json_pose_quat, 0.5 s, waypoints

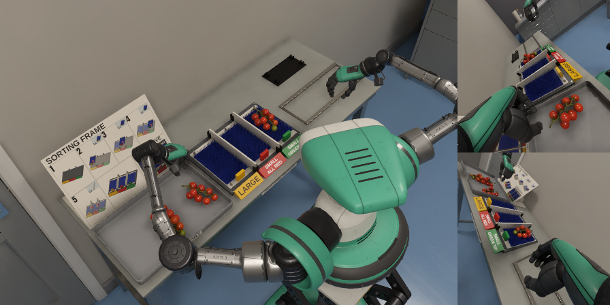R 382 -452 1040, 14 10 -99, 81 57 17, 26, tips 15 26 124, 21 68 125, 4 67 125, -13 68 121, -27 70 109. L 568 172 1004, 0 0 -100, -13 99 0, 10, tips 15 -29 124, 15 -64 125, 6 -44 74, -10 -40 66, -21 -39 60. Base. Camera -223 637 2189, 48 -41 -78, -70 -71 -5
{"right": {"position": [0.382, -0.452, 1.040], "rotation": [0.039, 0.459, 0.884, 0.076], "gripper": 0.026, "thumb": [0.015, 0.026, 0.124], "index": [0.021, 0.068, 0.125], "middle": [0.004, 0.067, 0.125], "ring": [-0.013, 0.068, 0.121], "little": [-0.027, 0.070, 0.109]}, "left": {"position": [0.568, 0.172, 1.004], "rotation": [0.000, 0.065, -0.998, 0.002], "gripper": 0.010, "thumb": [0.015, -0.029, 0.124], "index": [0.015, -0.064, 0.125], "middle": [0.006, -0.044, 0.074], "ring": [-0.010, -0.040, 0.066], "little": [-0.021, -0.039, 0.060]}, "base": [0.000, 0.000, 0.000]}

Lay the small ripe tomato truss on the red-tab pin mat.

{"right": {"position": [0.383, -0.452, 1.040], "rotation": [0.038, 0.459, 0.884, 0.076], "index": [0.021, 0.067, 0.125], "ring": [-0.013, 0.069, 0.121], "little": [-0.027, 0.071, 0.109]}, "left": {"position": [0.586, 0.170, 0.957], "rotation": [0.000, 0.065, -0.998, 0.001], "ring": [-0.010, -0.041, 0.065], "little": [-0.022, -0.039, 0.059]}}
